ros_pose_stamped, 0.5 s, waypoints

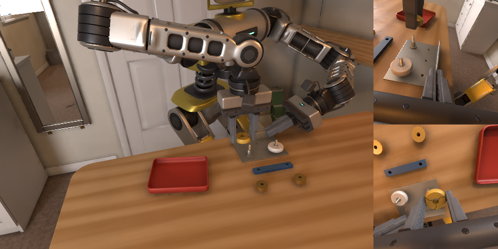R 312 -289 847, 0 0 -100, -57 -82 0, 38. L 316 -164 802, -50 -74 -45, -83 56 0, 3. Base. Camera 612 -709 1189, -67 55 -51, 67 73 -9
right_pose: {position: {x: 0.3123, y: -0.2887, z: 0.8468}, orientation: {x: -0.954, y: 0.299, z: -0.001, w: 0.001}}
right_gripper: {position: 0.0378}
left_pose: {position: {x: 0.3162, y: -0.1645, z: 0.8021}, orientation: {x: 0.401, y: -0.751, z: 0.248, w: 0.462}}
left_gripper: {position: 0.0026}
base: {forward: 0.0000, left: 0.0000, turn_left: 0.000}

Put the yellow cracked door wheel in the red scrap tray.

right_pose: {position: {x: 0.2602, y: -0.4117, z: 0.8380}, orientation: {x: -0.934, y: 0.358, z: -0.003, w: -0.001}}
right_gripper: {position: 0.0280}
left_pose: {position: {x: 0.3161, y: -0.1645, z: 0.8021}, orientation: {x: 0.400, y: -0.751, z: 0.248, w: 0.462}}
left_gripper: {position: 0.0005}
